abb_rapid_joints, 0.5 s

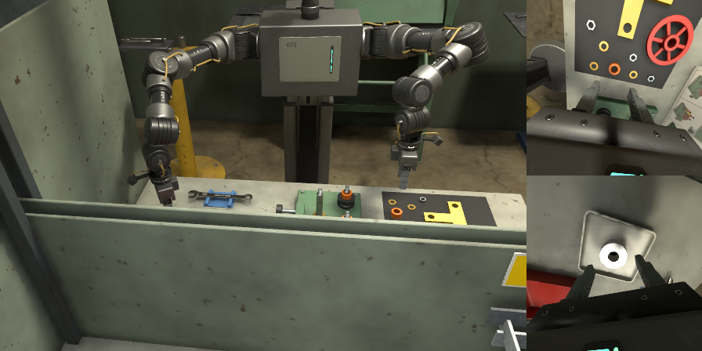R joints 100 36 -127 63 -65 21 2, 618 -442 70, 0 0 -100, -90 -44 0, 72. L joints 112 32 -121 97 -69 16 59, 550 281 151, 0 0 -100, 100 -7 0, 50. Torso joints 730. Camera 1691 -22 1019, -80 -8 -60, -7 100 -4
T_ROB_R: MoveAbsJ [99.8,36.1,-126.8,62.7,-65.2,21.0,2.3], vmax, fine, tool0;
T_ROB_R: g_MoveTo 71.7;
T_ROB_L: MoveAbsJ [112.0,32.4,-121.1,97.4,-69.1,15.9,58.8], vmax, fine, tool0;
T_ROB_L: g_MoveTo 50.1;
Set_torso [729.7];

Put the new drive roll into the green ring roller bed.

T_ROB_R: MoveAbsJ [99.3,36.1,-127.1,61.8,-64.8,21.1,1.6], vmax, fine, tool0;
